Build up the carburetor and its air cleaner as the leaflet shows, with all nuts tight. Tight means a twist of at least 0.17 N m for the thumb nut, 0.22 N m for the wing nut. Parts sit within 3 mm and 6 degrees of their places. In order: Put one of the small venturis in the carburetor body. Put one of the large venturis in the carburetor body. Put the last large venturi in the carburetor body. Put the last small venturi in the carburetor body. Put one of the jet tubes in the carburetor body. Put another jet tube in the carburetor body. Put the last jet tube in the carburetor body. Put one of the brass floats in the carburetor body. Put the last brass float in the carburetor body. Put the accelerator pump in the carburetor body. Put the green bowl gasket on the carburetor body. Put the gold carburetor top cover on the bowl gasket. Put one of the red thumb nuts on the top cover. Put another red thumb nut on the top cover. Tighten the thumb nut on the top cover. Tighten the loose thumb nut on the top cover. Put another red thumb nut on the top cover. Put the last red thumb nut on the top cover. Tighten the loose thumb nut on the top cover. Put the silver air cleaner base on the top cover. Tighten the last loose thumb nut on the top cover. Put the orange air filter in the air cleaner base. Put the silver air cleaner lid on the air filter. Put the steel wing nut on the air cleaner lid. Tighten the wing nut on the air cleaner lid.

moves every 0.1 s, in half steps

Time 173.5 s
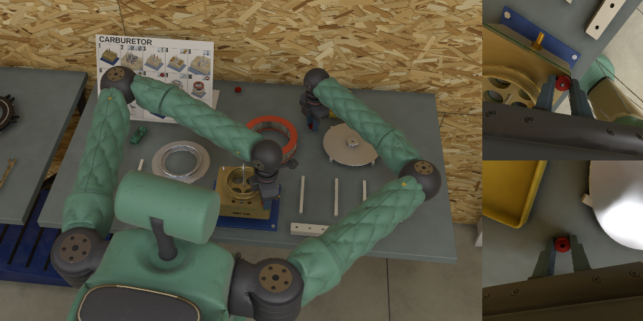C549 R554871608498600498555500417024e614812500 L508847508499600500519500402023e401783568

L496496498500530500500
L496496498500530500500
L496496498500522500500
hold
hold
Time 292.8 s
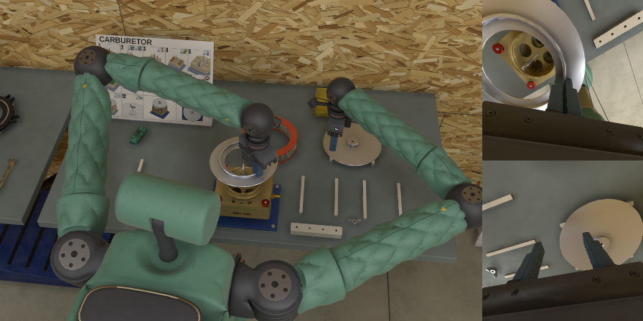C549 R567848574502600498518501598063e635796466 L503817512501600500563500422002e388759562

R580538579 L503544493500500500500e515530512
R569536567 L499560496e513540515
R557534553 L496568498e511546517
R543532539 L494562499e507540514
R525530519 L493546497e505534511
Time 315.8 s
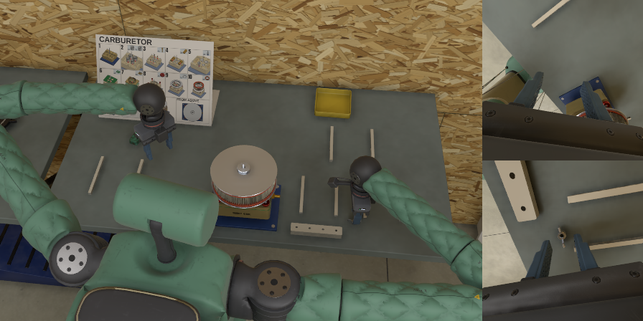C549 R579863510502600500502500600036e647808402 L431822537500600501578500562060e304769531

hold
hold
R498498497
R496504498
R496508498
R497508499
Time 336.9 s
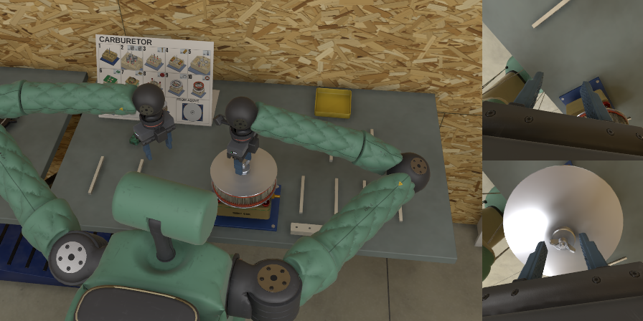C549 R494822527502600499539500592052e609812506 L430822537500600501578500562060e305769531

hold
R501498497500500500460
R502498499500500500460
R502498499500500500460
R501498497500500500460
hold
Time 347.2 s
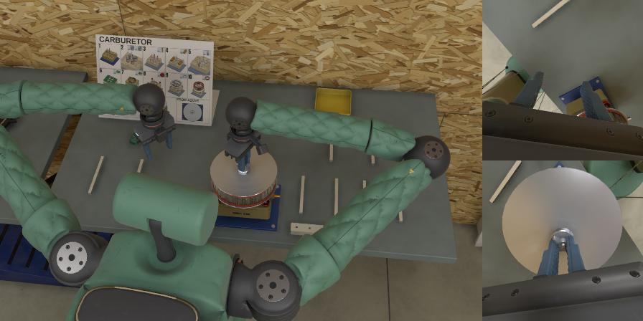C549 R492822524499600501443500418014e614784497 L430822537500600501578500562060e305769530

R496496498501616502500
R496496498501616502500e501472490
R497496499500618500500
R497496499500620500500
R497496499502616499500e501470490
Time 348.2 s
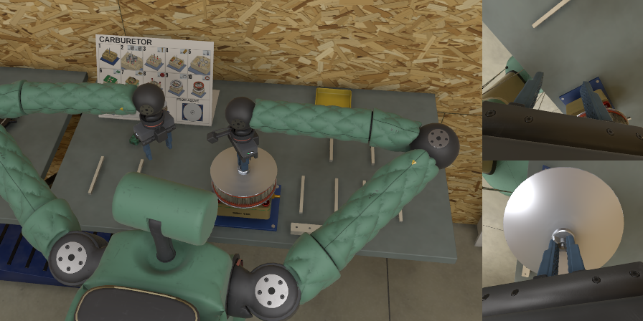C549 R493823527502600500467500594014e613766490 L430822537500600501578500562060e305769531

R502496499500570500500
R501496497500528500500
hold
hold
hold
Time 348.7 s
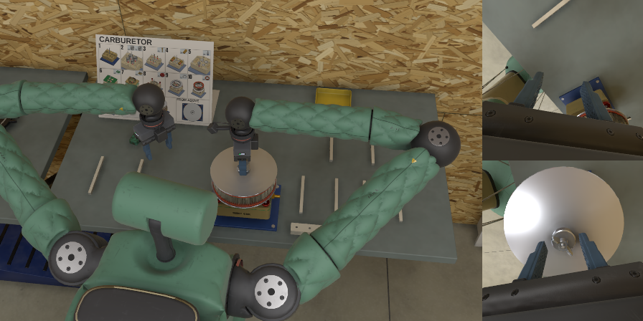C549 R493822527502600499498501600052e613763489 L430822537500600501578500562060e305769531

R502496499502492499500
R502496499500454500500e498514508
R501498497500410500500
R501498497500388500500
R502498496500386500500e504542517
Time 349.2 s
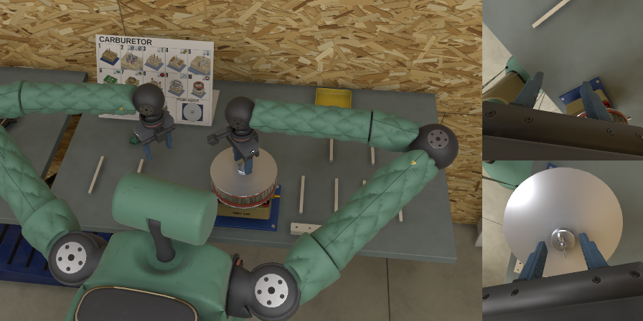C549 R492822527502600501447500585052e614768491 L430822537500600501578499562060e305769531

R501498497500386500500
R501498497500384500500
R501498497500384500500e498538516
R501498497500386500500
R501498497498384501500
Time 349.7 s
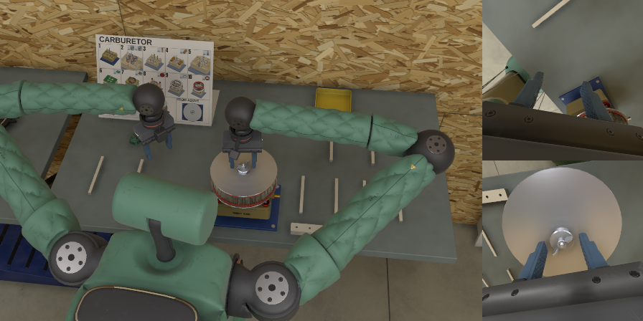C549 R491822525500600502401500487052e614776494 L430822537500600501578499562060e305769531

R501496497498382501500e500540514
R502498499500384500500
R501498497500386500500
R501498497500384500500e497538514
R502498499500386500500
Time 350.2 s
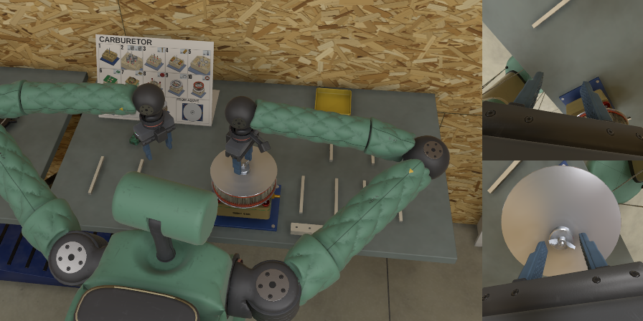C549 R492822523498600500462500407052e614786497 L430822537500600501578500562060e305769531

R501498497500384500500
R501498497500386500500e495536513
R502498496501384502500
R502498496501386502500
R501500497500382500500e495542513
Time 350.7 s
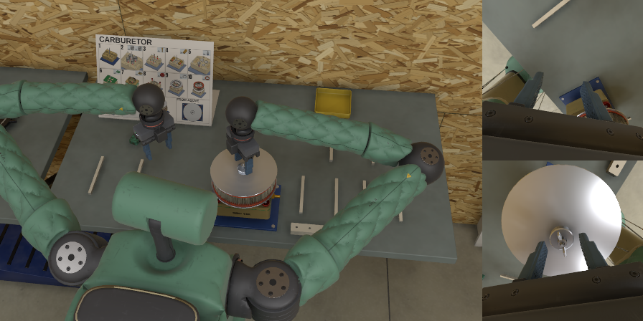C549 R494822523498600499552500415052e613794500 L430822537500600501578499562060e304769530

R499498498500384500500
R501498497500384500500e495536511
R502498496500384500500
R502498496500384500500
R502498499501384502500e491538508
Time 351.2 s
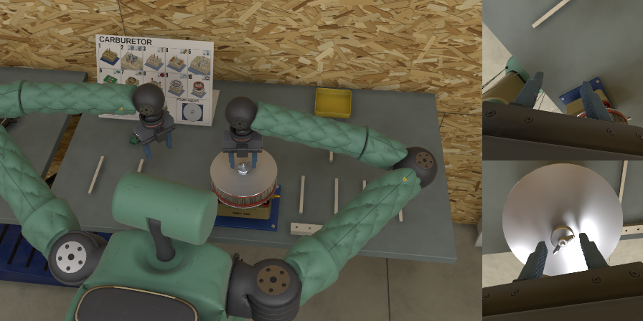C549 R495822525500600497599500513052e611803503 L430822537500600501578499562060e304769531

R500498500501382502500 Le503506505
R499496498500382500500
R498496497500384500500
R501500497500392500500
R502498499500432500500
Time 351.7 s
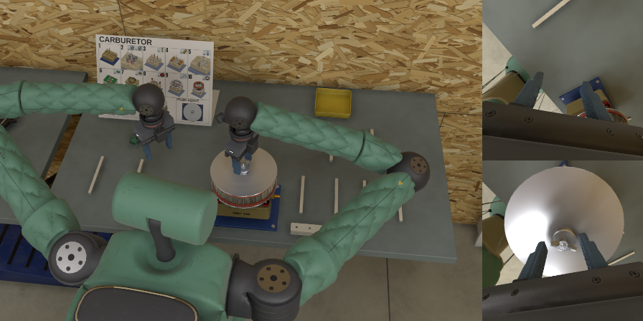C549 R494822527502600499543500590052e609811506 L430822537500600501578499562060e305769531

R503496498500474500500
R502498496
hold
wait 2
R501498497500500500460
R501498497500500500460
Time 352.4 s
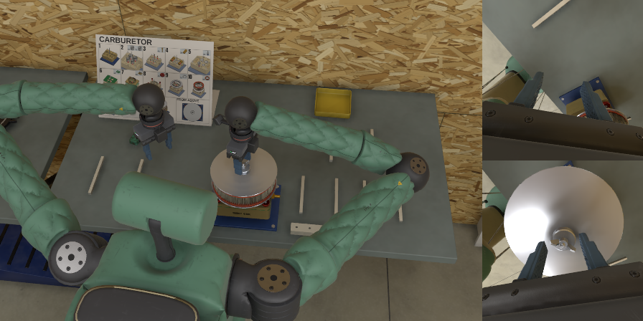C549 R494822527502600498539501592046e608812506 L430822537500600501578499562060e304769530

R501496497501500502460
R501496497501500502465
hold
hold
hold
hold
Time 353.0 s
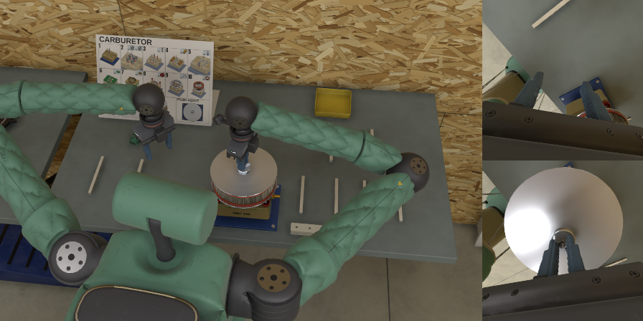C549 R494822527502600499539500592014e608812506 L430822537500600501578500562060e304769530

R502498496500524500500
R502498496500568500500e509484492
R502498496499604498500
R502498496499616498500
R501498494500618500500
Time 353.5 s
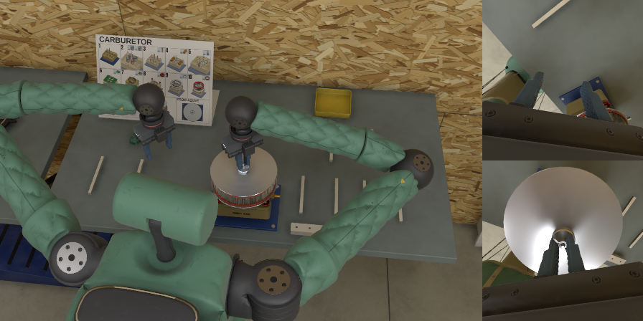C549 R495822526501600498586500552014e610806505 L430822537500600501578500562060e305769530

R501500494500616500500e511474488
R500500493500616500500
R500500493499616498500
R498500494497618499500e504472492
R498498494498618501500
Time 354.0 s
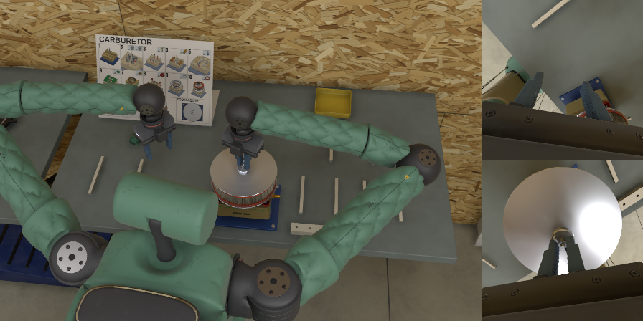C549 R495822524499600499583500444014e612798502 L430822537500600501578500562060e305769530

R498498494498620501500
R497498495498618501500
R497498495498616501500e503474491
R497498495498618501500
R495498496500620500500
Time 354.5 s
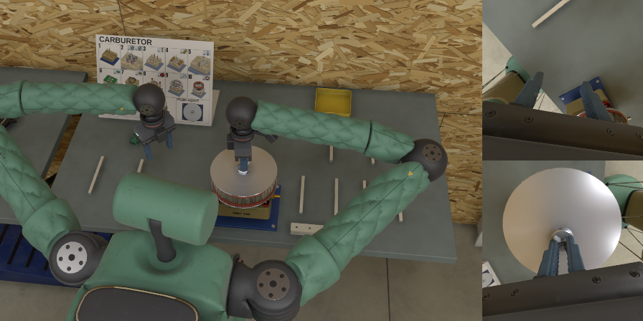C549 R493822523498600500492500400014e614790499 L430822537500600501578500562060e305769530

R495498496500620500500e502470492
R496498498501618502500
R496498498501618502500
R497498499501616502500e504474488
R497498499501620502500
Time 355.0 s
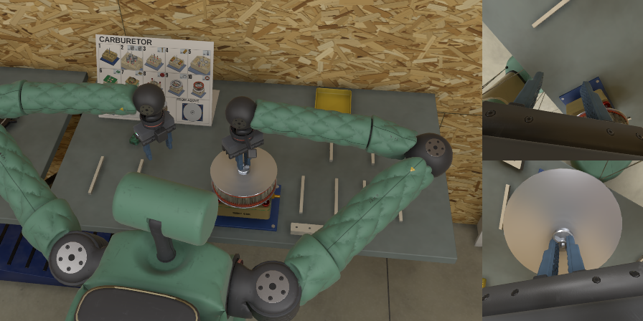C549 R491822524499600501410500456014e614781496 L430822537500600501578500562060e305769530

R497498499503604501500
R499498498500490500500e499506503
Re500518507
R500498500
hold
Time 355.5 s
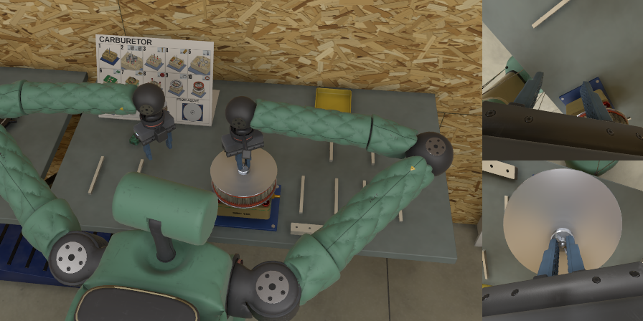C549 R491822525500600501408500462014e614779495 L430822537500600501578500562060e305769531

hold
R499498498500512500500
R499498498500522500500
R501498497503518501500
R501498497
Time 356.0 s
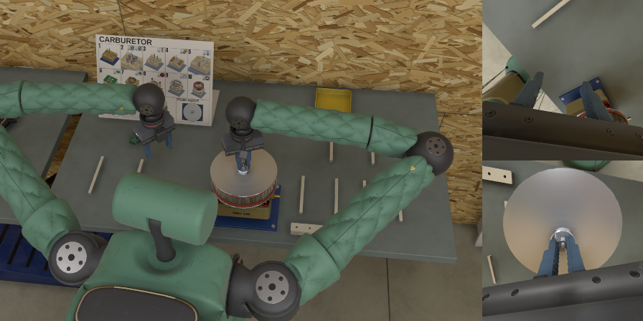C549 R491822525500600502404500471014e614779495 L430822537500600501578500562060e305769531

R501498497500502500500
hold
hold
R501498497500514500500
R501498497500526500500
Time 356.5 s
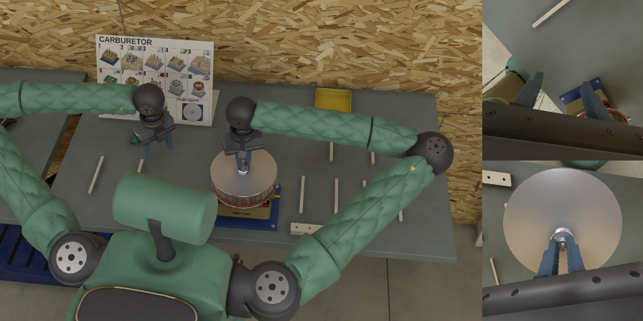C549 R491822525500600501403500477014e614779495 L430822537500600501578500562060e305769530

R501498497500522500500
hold
hold
R502498499502514499500
R502498499502526499500
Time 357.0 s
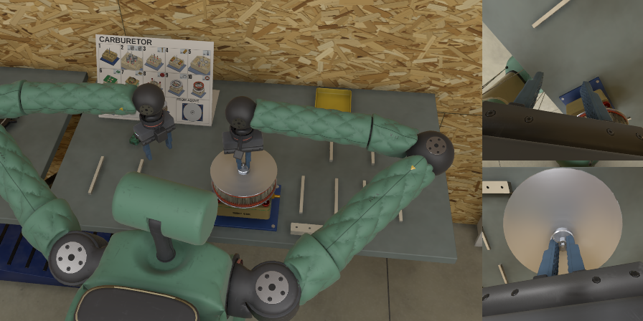C549 R491822525500600501401500488014e614778495 L430822537500600501578500562060e305769530

R502498499500522500500
R502498499500512500500
hold
hold
R502498499502504499514
R502498499502504499510
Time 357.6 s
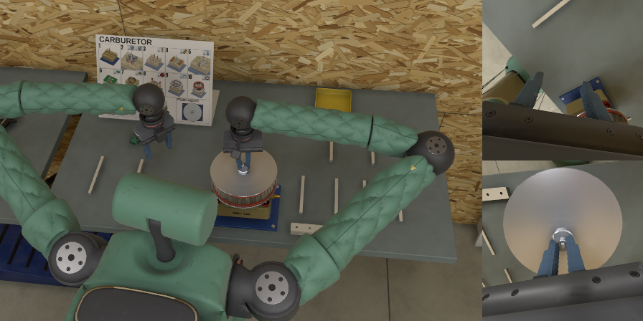C549 R491822525500600501400500495014e614778494 L430822537500600501578499562060e305769531

hold
hold
hold
hold
R501490497500500500500
R501474497
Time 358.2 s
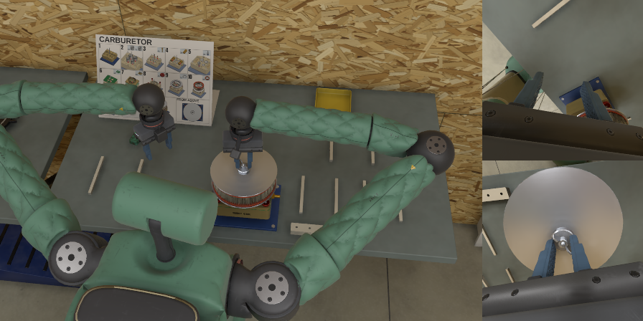C549 R491822526501600502400501496024e614777494 L430822537500600501578500562060e305769531

R502464496
R504464495e500484493
R513464487
R524460474
R536450461500500500540
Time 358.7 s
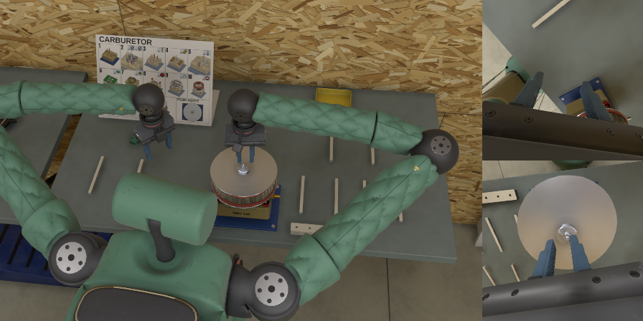C549 R494813523500600502400500496024e616772490 L430822537500600501578499562060e305769530

R547436452500500500540
R551430447500500500540
R551434447500500500540
R541448458500500500540
R535460469500500500540
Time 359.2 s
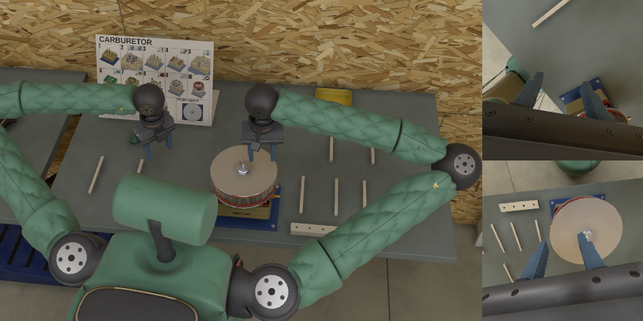C549 R505797511500600502400500496058e625769474 L430822537500600501578499562060e304769530

R522478483500500500522e514498474
R512496492
R502504496
hold
hold
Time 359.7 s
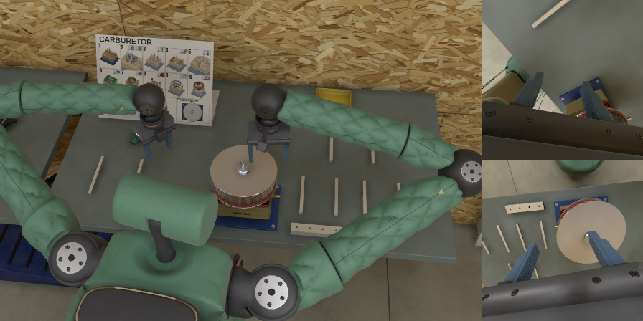C549 R509796509500600502400500496080e627768470 L430822537500600501578500562060e305769531

hold
hold
hold
R499498498
hold
hold
R498498497
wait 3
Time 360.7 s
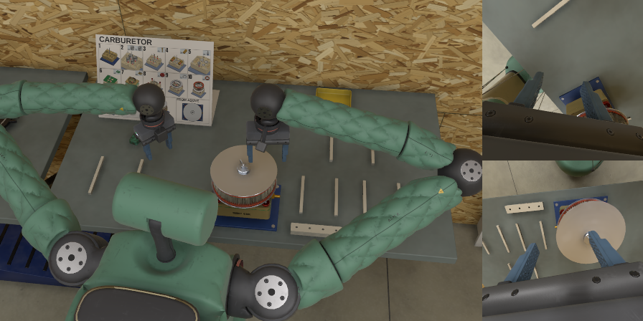C549 R508796509500600502400500496080e627768471 L430822537500600501578500562060e305769531

hold
hold
hold
hold
hold
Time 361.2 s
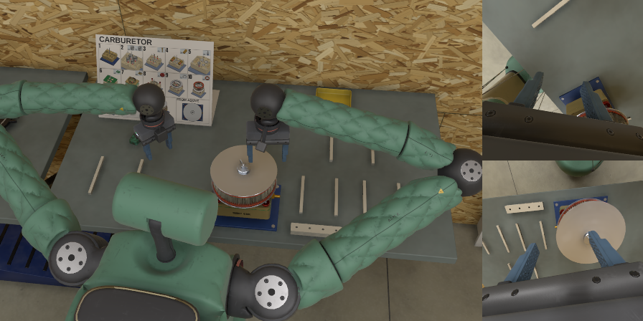C549 R508796509500600502400500496080e627768471 L430822537500600501578500562060e305769531

done
